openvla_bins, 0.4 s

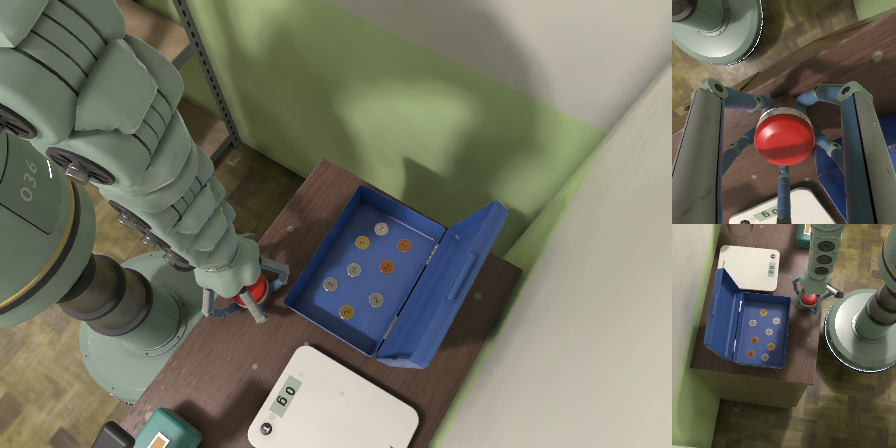R -143 113 832, 7 39 92, 90 37 -22, 56, tips 0 -34 191, 33 -11 191, 20 28 191, -20 27 191, -32 -10 190. Camera 828, -4 -39 -92

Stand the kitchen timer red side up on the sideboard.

128 128 128 128 128 128 83 128 115 131 146 123 133 140 145 134 117 143 133 111 123 133
